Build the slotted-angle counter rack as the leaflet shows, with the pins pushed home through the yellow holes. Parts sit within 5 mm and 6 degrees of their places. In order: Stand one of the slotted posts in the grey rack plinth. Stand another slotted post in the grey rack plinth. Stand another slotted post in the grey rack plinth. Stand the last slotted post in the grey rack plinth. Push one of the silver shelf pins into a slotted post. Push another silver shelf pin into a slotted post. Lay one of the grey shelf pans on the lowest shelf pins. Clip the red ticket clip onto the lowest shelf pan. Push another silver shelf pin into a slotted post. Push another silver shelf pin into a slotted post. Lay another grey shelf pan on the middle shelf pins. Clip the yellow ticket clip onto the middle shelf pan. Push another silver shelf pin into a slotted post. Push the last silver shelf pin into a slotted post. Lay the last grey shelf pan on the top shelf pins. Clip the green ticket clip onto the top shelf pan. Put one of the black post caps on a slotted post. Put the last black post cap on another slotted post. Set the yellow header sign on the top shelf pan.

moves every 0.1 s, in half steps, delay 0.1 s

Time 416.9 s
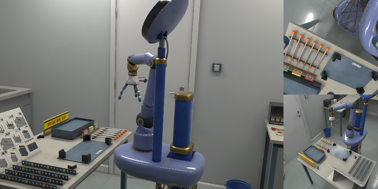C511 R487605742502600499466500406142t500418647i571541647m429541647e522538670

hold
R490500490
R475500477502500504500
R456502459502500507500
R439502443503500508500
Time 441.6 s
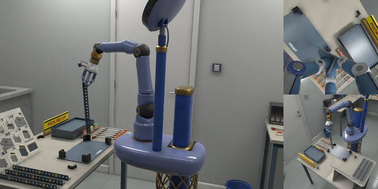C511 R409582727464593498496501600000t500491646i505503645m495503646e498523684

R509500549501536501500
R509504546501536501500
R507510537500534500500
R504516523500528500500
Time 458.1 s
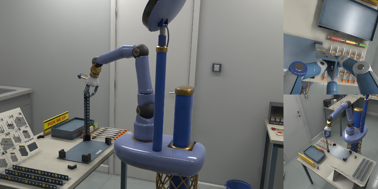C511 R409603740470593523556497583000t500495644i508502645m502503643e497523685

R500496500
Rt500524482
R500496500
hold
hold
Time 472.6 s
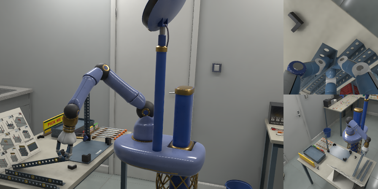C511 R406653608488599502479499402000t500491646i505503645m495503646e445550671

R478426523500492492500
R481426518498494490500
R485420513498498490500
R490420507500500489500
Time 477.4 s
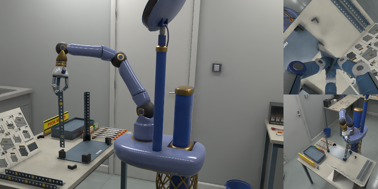C511 R385584658495596471401499514000t500491646i505503645m495503646e466535694

R490510529497530500500
R492512520499524499500e507500512
R496512513499516499500e505502510
R499508507499508499500
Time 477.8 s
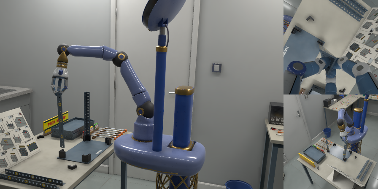C511 R383587662491595471405500532000t500491646i505503645m495503646e467535696

R501502501
hold
hold
R501500501499500501500
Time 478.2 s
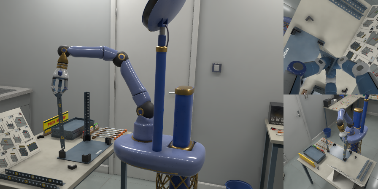C511 R383587663490595471406500533000t500491646i505503645m495503646e468535696

R502502504497498503500
R503506506496498502500
R502508507493498502500
R503506506494498503500
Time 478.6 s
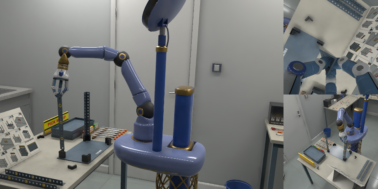C511 R383589663489594468405500532000t500491646i505503645m495503646e469535698

R503504506496498502500
hold
hold
hold
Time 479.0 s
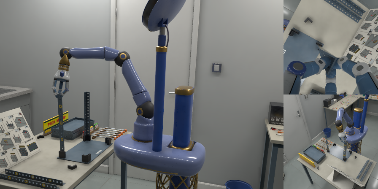C511 R384589664489593466405500531000t500491646i505503645m495503646e470535699

hold
hold
hold
hold
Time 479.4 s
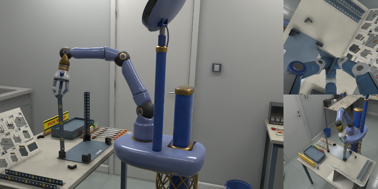C511 R384589664489593466405500531000t500491646i505503645m495503646e470535699

R500500497
R498500496
R498500496
hold
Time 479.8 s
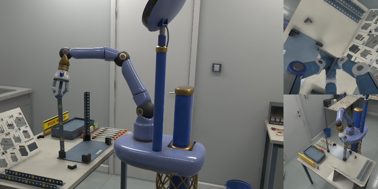C511 R383590663489593466405500531000t500491646i505503645m495503646e470535698

R500500497
hold
R499498499
hold
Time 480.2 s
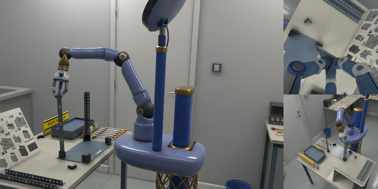C511 R383590663489593466405500531000t500491646i505503645m495503646e469535698

hold
hold
hold
R503500500
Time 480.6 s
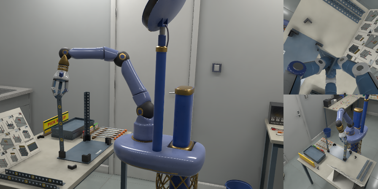C511 R383590663489593466405500531000t500491646i505503645m495503646e469535698

R503502500
R500504500
R500506500
R500506500
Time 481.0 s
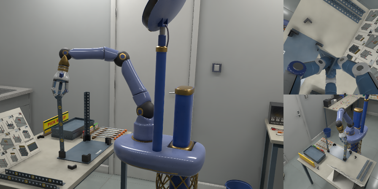C511 R383591663489593466405500531000t500491646i505503645m495503646e469535698

R501506499
hold
R501502501
hold
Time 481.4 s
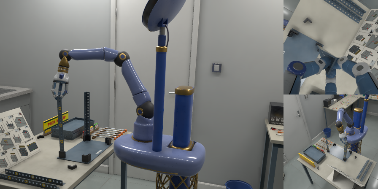C511 R383592663489593466405500531000t500491646i505503645m495503646e469535698

hold
R500498500
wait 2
R501500501
R503500506
R505502510
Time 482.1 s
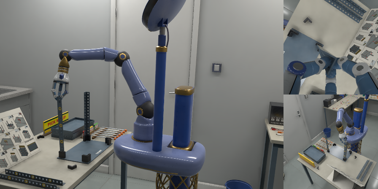C511 R383593663489593466405500531000t500491646i505503645m495503646e470535699

R505504513
R503506511
R503506511
R503508508
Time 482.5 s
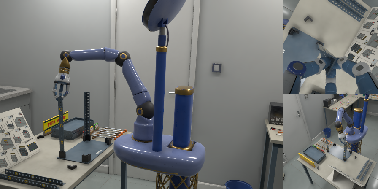C511 R384594666489593466405500531000t500491646i505503645m495503646e471535700

R503510506
R503512506
R502512504
R501510501
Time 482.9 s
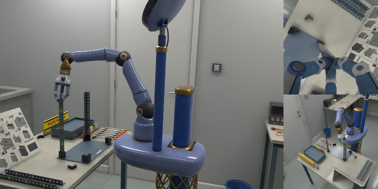C511 R385597667489593466405500531000t500491646i505503645m495503646e471535700

R500510500
R500510500
R500508500
hold
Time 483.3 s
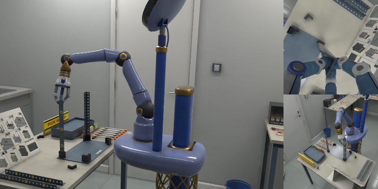C511 R384599667489593466405500531000t500491646i505503645m495503646e471535700

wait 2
R500500500
R501502501
R501504501
R500506500
